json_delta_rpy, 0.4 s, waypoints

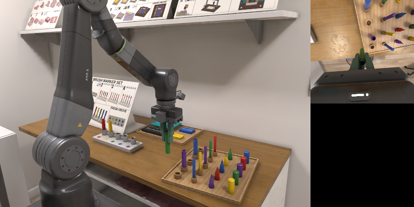R 433 -88 147, 0 0 -100, 0 -100 0, 17. Base. Camera -268 -615 529, 74 61 -27, 63 -78 -4

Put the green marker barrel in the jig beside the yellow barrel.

{"arm": {"position": {"x": 33.5, "y": 140.7, "z": 11.2}, "rotation": {"roll": 0.3, "pitch": 0.1, "yaw": 0.0}, "grip": 0.10}}
